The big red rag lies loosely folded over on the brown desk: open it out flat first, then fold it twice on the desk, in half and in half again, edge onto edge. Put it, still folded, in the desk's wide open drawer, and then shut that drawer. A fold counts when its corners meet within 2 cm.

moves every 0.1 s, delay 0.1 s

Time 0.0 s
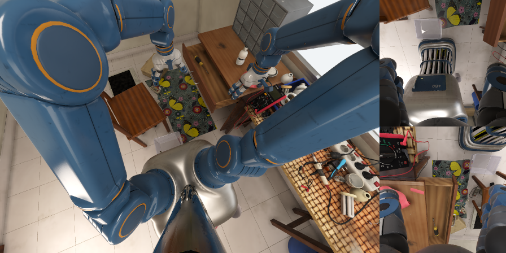C568 R567623341500600500407500464115t500428616i515570617m485570617e567521280 L481611349500600500593500536115t500572616i515429617m485429617e461531279

hold
R503502506500505500500t500505500i500494500m500494500
R508506515500512500500t500511500i500488500m500488500
R513510525500520500500t500511500i500489500m500489500
R517513533500526500500t500510499i500490499m500490499
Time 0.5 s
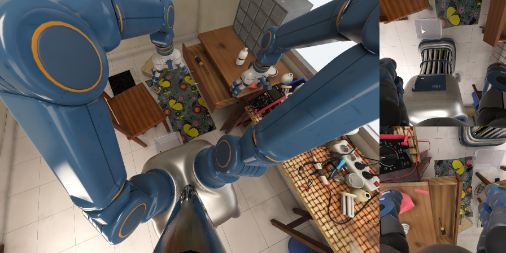C568 R569625345500600500403500476104t500436617i515562618m485562618e567522283 L481611350500600500593500536115t500572616i515429617m485429617e461531280

R520514537500529500500t500510499i500490499m500490499
R521515539500531500500t500502500i500501500m500501500
R521516539501532500500t500507500i500494500m500494500
R522516539501532499500t500502500i500497500m500497500
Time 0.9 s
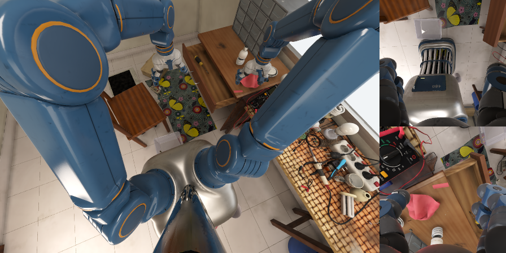C569 R578631362499600500402500521089t500444616i515555618m485555618e567529299 L481611350500600500593500536115t500572616i515429617m485429617e461531279

R522515540500531499500t500504500
R521515540500531500500t500504500i500497500m500497500
R521515539501531500500t500515499i500489500m500489500
R521515538501531499500t500503500i500497500m500497500
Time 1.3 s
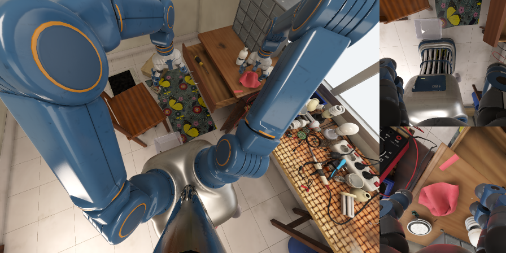C569 R588638380499600499424500565079t500449616i515550618m485550618e567541316 L481611350500600500593500536115t500572616i515429617m485429617e461531279

R518513534501527499500t500498500i500501500m500501500
R515511528500522500500t500494500
R509507518500515500500
R504503507
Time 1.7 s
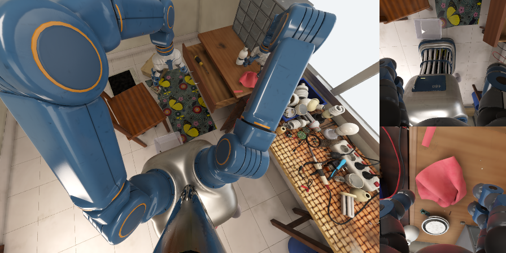C569 R595644393500600499453501588076t500450616i515549618m485549618e568556328 L481611349500600500593500536115t500572616i515429617m485429617e461531279

L500499499
R500499499501500500500
hold
hold
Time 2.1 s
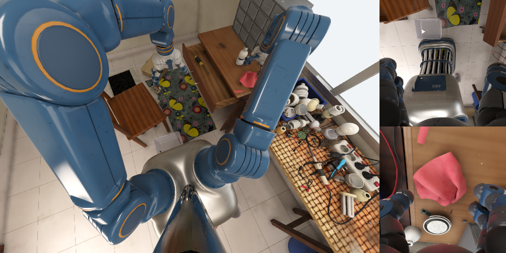C569 R595644394500600500456500590078t500449616i515549618m485549618e568558330 L481611350500600500593500536115t500572616i515429617m485429617e461531279

R504504501500495500500t500505500i500495500m500495500
R511511502500487500500
R518518503500479500500
R522523504501472500500t500501500i500499500m500499500
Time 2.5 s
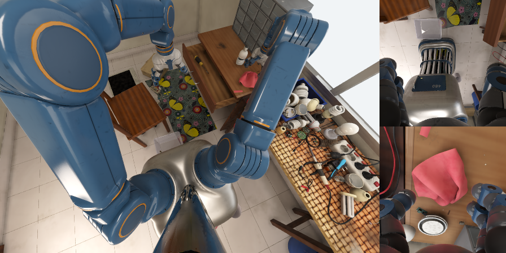C568 R599648395500600500444500583071t500453616i515546618m485546618e569561330 L481611350500600500593500536115t500572616i515429617m485429617e461531279

R521525503501472501500t500507499i500494499m500494499
R518525502501476501500t500502500i500497500m500497500
R512526502501484500500t500507499i500494499m500494499
R506526501t500499500i500501500m500501500
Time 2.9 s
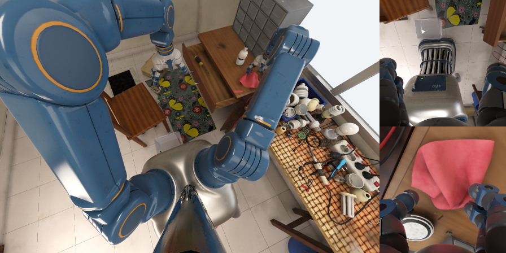C569 R607659396499600501417499556063t500457616i515542617m485542617e576572332 L481611349500600500593500536115t500572616i515429617m485429617e461531279

R502523500i500501500m500501500
R501518500
R500510500
hold
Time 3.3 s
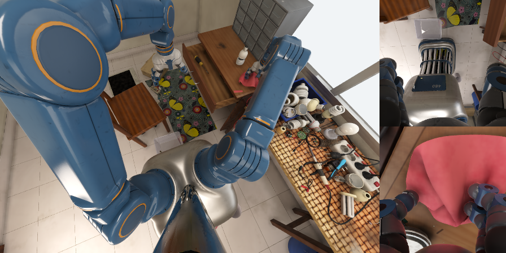C569 R608668397499600501416499554064t500456616i515542617m485542617e578580334 L481611349500600500593500536115t500572616i515429617m485429617e461531279

R499501499
hold
hold
R500503500
R500505500
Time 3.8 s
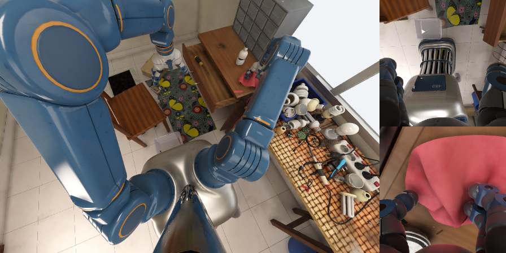C568 R608668397500600501416499554064t500456616i515542617m485542617e578580334 L481611350500600500593500536115t500572616i515429617m485429617e461531279

R500507499
R500500500t500499501m500501501
hold
hold
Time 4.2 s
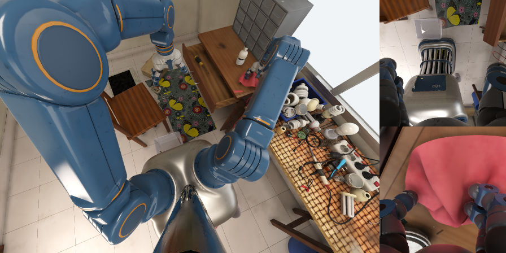C569 R608668397500600501416499554065t500455616i515543617m485543617e578580334 L481611350500600500593500536115t500572616i515429617m485429617e461531279

Rm500501500
hold
Rt500501500
R499501499500499500500t500496500i500505500m500505500
R496502499500497500500t500489499i500510500m500512499
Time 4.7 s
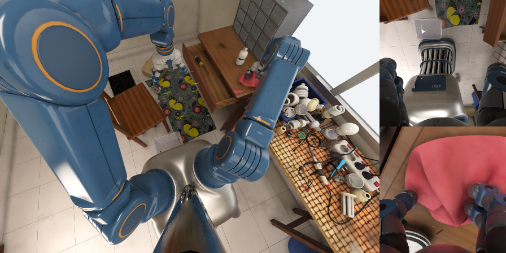C568 R608668397500600501416499554066t500455616i515543617m485543618e578580334 L481611350500600500593500536115t500572616i515429617m485429617e461531279

R494502500499495501500t500481498i500515500m500519498
R494502501499495501500t500476497i500516500m500525497
R494502501500495500500t500478497i500523498m500529494
R492501501500494500500t500488500i500521497m500518497
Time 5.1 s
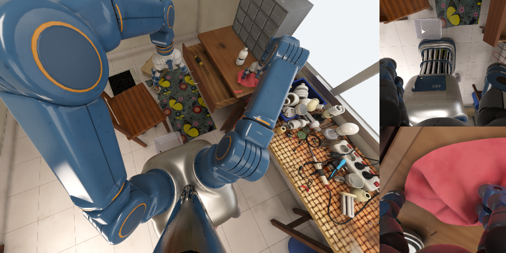C568 R606668397499600500412499548103t500435615i515558618m485564617e577580334 L481611350500600500593500536115t500572616i515429617m485429617e461531279

R492501502500494500500t500497501i500516496m500504500
R494501502500494500500t500501501i500505499m500495503
R494501502500495500500i500497502m500494503
R493502502500495500500t500501501m500496502
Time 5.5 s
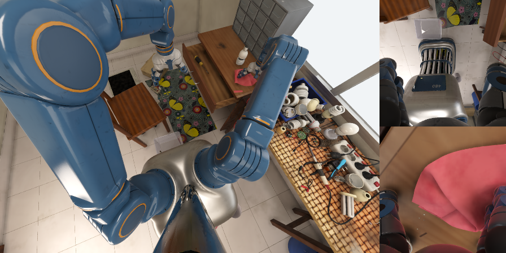C568 R603669398499600500408499540115t500427615i515576615m485574616e576580335 L481611350500600500593500536115t500572616i515429617m485429617e461531279

R493502501500494500500i500496502
R494503501500494500500i500497501m500497501
R494503502500495500500t500502501i500497501
R493503502500495500500i500497501m500498501
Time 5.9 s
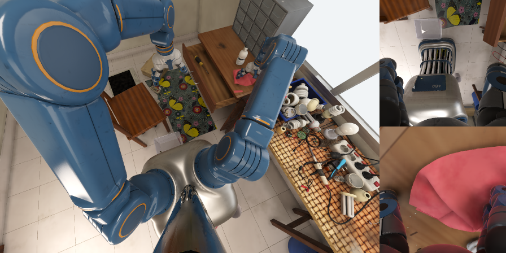C568 R600669399499600501405499533115t500427615i515572617m484571617e575579335 L481611350500600500593500536115t500572616i515429617m485429617e461531280

R492503501499494500500t500503501m501499501
R492503501499494500500
R493503501500494500500
R493503501500494500500t500502501i501499501
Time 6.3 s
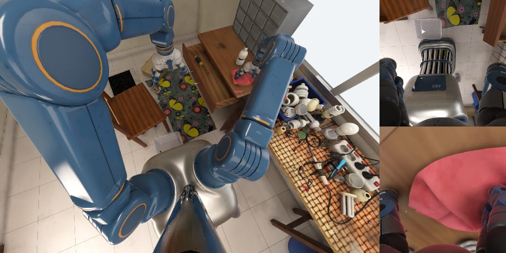C568 R597669400498600500403498525115t500428615i515570617m485571617e574579335 L481611350500600500593500536115t500572616i515429617m485429617e461531280

R493503501499494500500
R493504502499494500500
R494504502500495500500
R496504500t500503501
